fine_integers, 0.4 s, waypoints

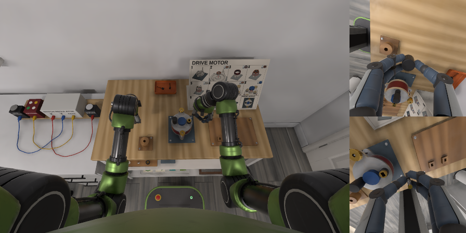R 473 -137 1023, -4 -9 -99, -24 -97 10, 0, tips 0 -10 145, 12 8 147, -12 7 146. L 480 188 1023, 0 0 -100, 98 18 0, 18, tips 0 21 145, 12 -14 147, -12 -14 146. Base. Head 0 62. Camera 97 0 1756, 47 0 -88, 0 -100 0
47269,-13669,102347,30200,-3734,-452,32,0,-985,14510,1152,832,14689,-1151,682,14633,48004,18810,102267,-20102,-24116,16,1778,0,2120,14530,1152,-1373,14664,-1151,-1364,14636,0,0,0,-6,10825

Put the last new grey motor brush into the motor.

48967,-7729,101629,30258,-3735,-423,0,0,-697,14405,1152,373,14507,-1151,565,14591,48011,18809,102260,-20105,-24118,30,303,0,1260,14257,1152,-522,14359,-1151,-495,14286,-4,11,0,-4,10825
